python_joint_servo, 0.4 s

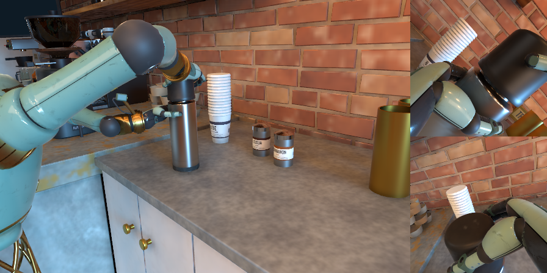R joints 127 35 61 98 74 22 -60, 510 -9 1229, 18 84 -51, 98 -21 0, 69, tips 13 -2 106, 18 80 106, 3 79 105. L joints 73 32 88 107 -27 54 14, 514 -13 1153, 50 -86 9, -87 -50 0, 64, tips 13 -3 104, 18 -81 105, 3 -79 105. Torso joints 779. Camera 24 -713 1333, 60 75 -29, 77 -63 -4
right.servo_j([2.222, 0.611, 1.072, 1.717, 1.293, 0.386, -1.050])
right.gripper.move(0.069)
right.move_thumb(0.013, -0.002, 0.106)
right.move_index(0.018, 0.080, 0.106)
right.move_middle(0.003, 0.079, 0.105)
left.servo_j([1.280, 0.557, 1.528, 1.868, -0.472, 0.947, 0.243])
left.gripper.move(0.064)
left.move_thumb(0.013, -0.003, 0.104)
left.move_index(0.018, -0.081, 0.105)
left.move_middle(0.003, -0.079, 0.105)
torso.move(0.779)

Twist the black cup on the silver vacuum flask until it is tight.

right.servo_j([2.249, 0.448, 1.146, 1.877, 0.893, 0.967, -0.316])
right.gripper.move(0.055)
right.move_thumb(0.013, 0.015, 0.107)
right.move_index(0.017, 0.068, 0.108)
right.move_middle(0.003, 0.071, 0.105)
left.servo_j([1.277, 0.554, 1.528, 1.861, -0.472, 0.948, 0.245])
left.gripper.move(0.050)
left.move_thumb(0.013, -0.037, 0.099)
left.move_index(0.017, -0.062, 0.107)
left.move_middle(0.004, -0.066, 0.104)
torso.move(0.780)
